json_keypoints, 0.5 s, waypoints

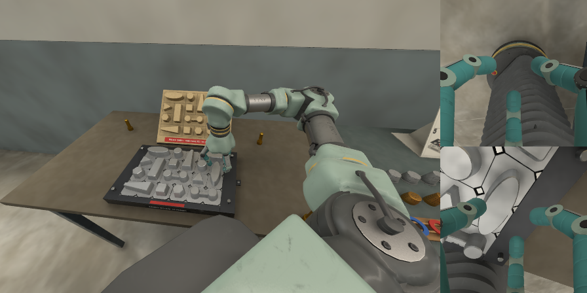R 387 -240 72, -1 -2 -100, -63 -78 2, 46, tips 0 -40 147, 21 16 144, -21 16 145. L 364 380 85, 0 0 -100, 94 -33 0, 43, tips 0 30 146, 26 -15 146, -26 -15 146. Base. Camera 94 -44 493, 61 -40 -69, -55 -84 0
{"right": {"points": [387.4, -237.7, 192.4, 407.2, -214.4, 71.8, 365.8, -265.9, 73.1], "thumb": [0.0, -40.5, 146.5], "index": [21.1, 15.8, 144.2], "middle": [-20.8, 16.3, 144.6]}, "left": {"points": [364.0, 380.7, 205.4, 394.0, 370.0, 85.5, 334.5, 390.9, 85.3], "thumb": [0.0, 29.5, 146.4], "index": [25.6, -14.7, 146.4], "middle": [-25.5, -14.7, 146.2]}, "base": [0.0, 0.0, 0.000]}

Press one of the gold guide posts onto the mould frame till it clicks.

{"right": {"points": [421.2, -376.8, 195.2, 441.0, -346.2, 74.8, 400.7, -410.0, 75.6], "thumb": [0.0, -35.5, 146.5], "index": [31.2, 17.5, 146.5], "middle": [-29.8, 18.3, 146.6]}, "left": {"points": [364.0, 379.6, 205.8, 394.0, 369.0, 85.9, 334.4, 389.9, 85.7], "thumb": [0.0, 29.6, 146.4], "index": [25.7, -14.8, 146.3], "middle": [-25.7, -14.6, 146.2]}, "base": [0.1, 0.2, 0.000]}
